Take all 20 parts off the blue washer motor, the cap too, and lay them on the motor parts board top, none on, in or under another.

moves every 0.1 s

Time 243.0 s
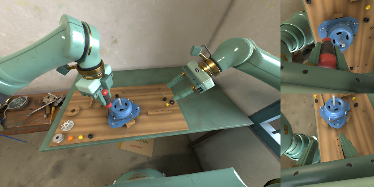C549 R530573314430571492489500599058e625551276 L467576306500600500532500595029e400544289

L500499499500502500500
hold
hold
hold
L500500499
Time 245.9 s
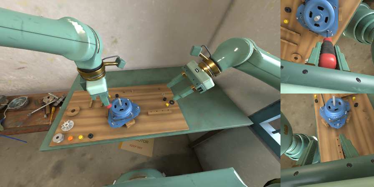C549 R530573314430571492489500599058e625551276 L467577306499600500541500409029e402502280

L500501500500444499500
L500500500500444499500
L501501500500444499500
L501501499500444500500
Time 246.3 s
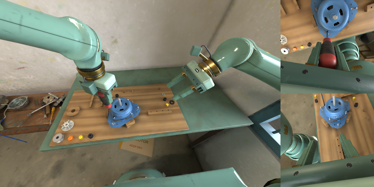C549 R530573314430571492489500599058e625551276 L467577306499600500595500470029e406493277

L501500499500443500500
L500500499500444499500
L500501500500444499500
L501501499500444499500
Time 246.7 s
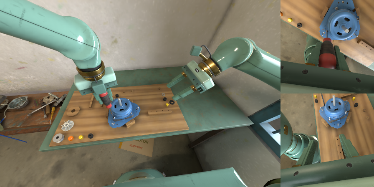C549 R530573314430571492489500599058e625551276 L466577306500600500586500551029e414484272

L501501499500444499500
L501500500500444499500
L501500500500448499500
L501500500500467500500
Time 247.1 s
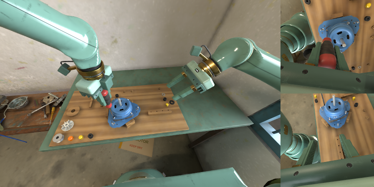C549 R530573314430571492489500599058e625551276 L466577306500600500526500597029e424477267

hold
hold
hold
L500497500500507500500e490504502
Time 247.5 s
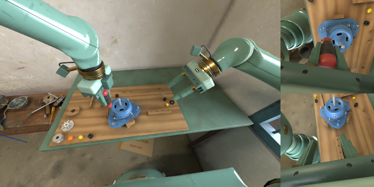C549 R530573314430571492489500599058e625551276 L466577306500600500523501597029e426476267

L500495499500517500500e477511506
L500496498500535499500e458527517
L500499498500551500500e446547527
L499500500500558500500e456549525
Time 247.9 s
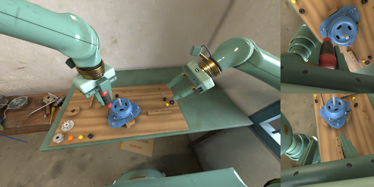C549 R530573314430571492489500599058e626551276 L467576305500600500573500569029e411487273

L499500501500560500500
L500499500500560500500
L500500498500560500500
L499500498500560501500
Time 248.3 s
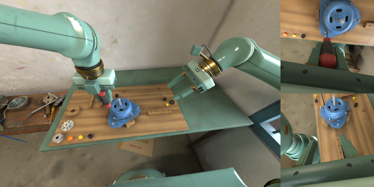C549 R530572314430571492489500599058e625551276 L466575305500600500599500486029e401501279

L499500499500561501500
L500500499500561500500
L500500499500560500500
L499500499500560500500
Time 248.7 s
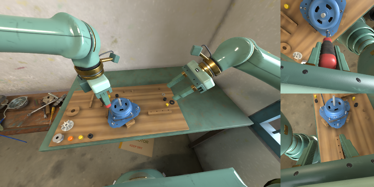C549 R530572314430571492489500599058e625551276 L466575305500600500551500414029e398511282

L499500499500560501500
L499500500500560501500
L500500500500560501500
L500500500500560500500
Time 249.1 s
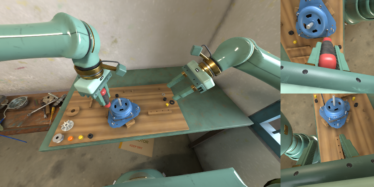C549 R530572314430571492489500599058e625551276 L466575305500600500464500407029e396520285

L500500500500560500500
L499500500500560500500
L500500500500560501500
L500500501500561501500
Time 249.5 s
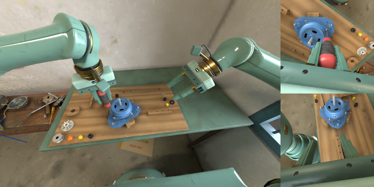C549 R530572314430571492489500599058e625551276 L466575306500600500405500470029e396530287

L501500500500560500500
L501500500500560500500
L501499500500560500500
L501499500500560500500e505515503
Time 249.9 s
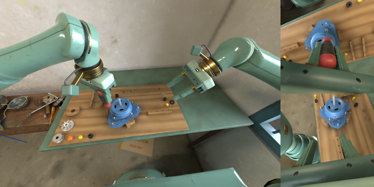C549 R530572314430571492489500599058e625551276 L466575306500600500411500546029e398539289

L501500500500560501500e503508502
L501500500500561501500e502502501
L501499499499560500500e502501501
L501499499499560500500
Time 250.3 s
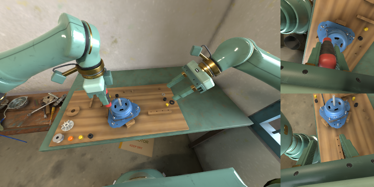C549 R530573314430571492489500599058e625551276 L467575306500600500480500598029e399541289

L501500499500556500500
L501500499500535500500
L500500499500513500500
hold
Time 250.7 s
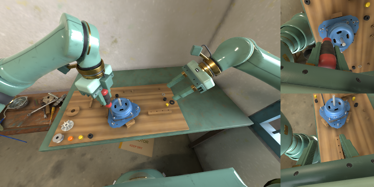C549 R530572314430571492489500599058e625551276 L467575306500600500534500594029e400546290

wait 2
L500500499
L500502499
L500505499
L500507499
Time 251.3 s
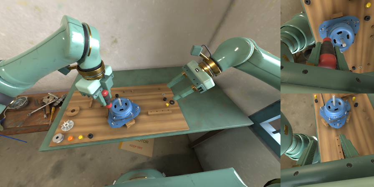C549 R530572314430571492489500599058e625551276 L467576306500600499533500594029e400547290

L500505500500494500500
L500503500500484500500
L500502501500467500500
L500501500500452500500
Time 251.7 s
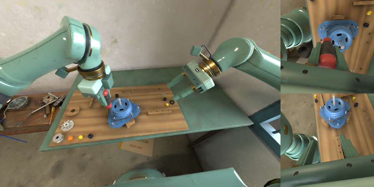C549 R530573314430571492489500599058e625551276 L467576306500600500517500598029e400544290

L500501500500445500500
L499501500501444500500
L499501500500443500500
L499501499500443500500
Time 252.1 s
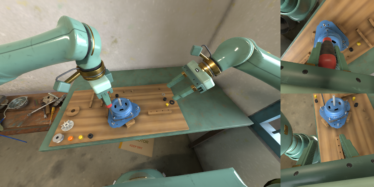C549 R530572314430571492489500599058e625551276 L467576306501600500433500574029e397534288

L499501499500443500500
L500501499500443500500
L500501499499444500500
L500501499499444500500
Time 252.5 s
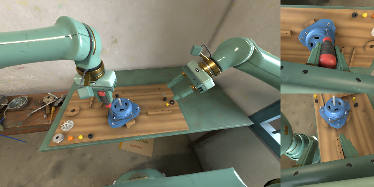C549 R530572314430571492489500599058e625551276 L467576306500600501400500500029e396524286

L500500499499443499500
L501501499500443499500
L501501499500444499500
L501501499500444499500
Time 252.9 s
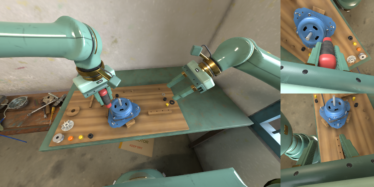C549 R530572314430571492489500599058e625551276 L466576306499600501433500425029e398515284

L501500500500443499500
L501500500500444499500
L501501500500444499500
L501501500501444499500
